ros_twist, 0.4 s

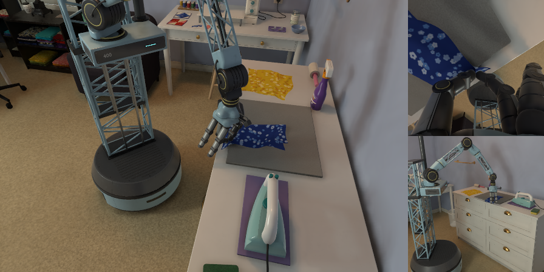R 708 215 256, -1 4 -100, 5 -100 -4, 0, tips 0 -12 177, 30 112 168, 0 9 179, -30 112 167. Camera 1306 -297 978, -62 41 -68, 54 84 1

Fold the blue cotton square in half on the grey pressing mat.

twist: {linear: {x: 0.001, y: -0.013, z: -0.001}, angular: {x: 0.00, y: 0.00, z: 0.00}}
gripper: {position: 0.001}
thumb: {thumb_x: 0.000, thumb_y: 0.000, thumb_z: 0.000}
index: {index_x: 0.000, index_y: 0.000, index_z: 0.000}
middle: {middle_x: 0.000, middle_y: 0.000, middle_z: 0.000}
ring: {ring_x: 0.000, ring_y: 0.000, ring_z: 0.000}
